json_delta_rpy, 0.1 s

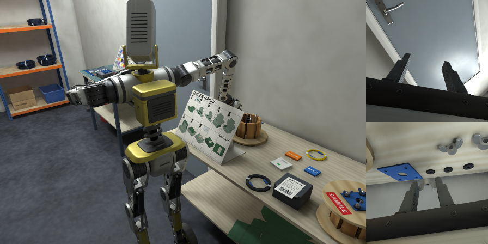R 90 -725 858, -17 -66 -73, 98 -7 -17, 33. L 405 -205 1205, 50 -87 0, 71 41 57, 62. Base. Camera -1032 486 1620, 74 -49 -46, -56 -83 -2

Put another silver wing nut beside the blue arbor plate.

{"right": {"position": {"x": -3.5, "y": -1.3, "z": -1.7}, "rotation": {"roll": -0.2, "pitch": -2.1, "yaw": -2.8}, "grip": 0.21}}
